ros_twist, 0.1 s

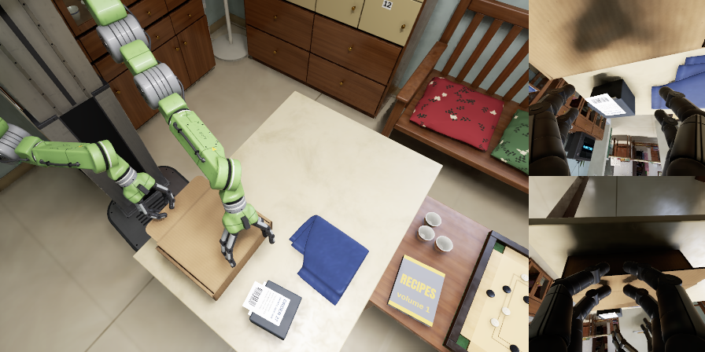R 430 -24 112, 48 15 -86, -14 99 9, 17, tips 18 -17 147, 18 16 146, -18 16 146, -18 -16 146. L 731 63 144, 46 -21 -87, 25 96 -10, 112, tips 18 64 147, 18 -64 147, -18 -64 147, -18 64 147. Base. Camera 960 -91 995, -36 36 -86, 73 68 -2

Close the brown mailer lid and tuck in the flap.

right_twist: {linear: {x: 0.000, y: 0.000, z: 0.000}, angular: {x: 0.00, y: 0.00, z: 0.00}}
right_gripper: {position: 0.017}
right_thumb: {thumb_x: 0.000, thumb_y: 0.000, thumb_z: 0.000}
right_index: {index_x: 0.000, index_y: 0.000, index_z: 0.000}
right_middle: {middle_x: 0.000, middle_y: 0.000, middle_z: 0.000}
right_ring: {ring_x: 0.000, ring_y: 0.000, ring_z: 0.000}
left_twist: {linear: {x: -0.011, y: 0.010, z: -0.008}, angular: {x: 0.11, y: 0.06, z: 0.17}}
left_gripper: {position: 0.112}
left_thumb: {thumb_x: 0.000, thumb_y: 0.000, thumb_z: 0.000}
left_index: {index_x: 0.000, index_y: 0.000, index_z: 0.000}
left_middle: {middle_x: 0.000, middle_y: 0.000, middle_z: 0.000}
left_ring: {ring_x: 0.000, ring_y: 0.000, ring_z: 0.000}
cmd_vel: {linear: {x: 0.000, y: 0.000}, angular: {z: 0.00}}
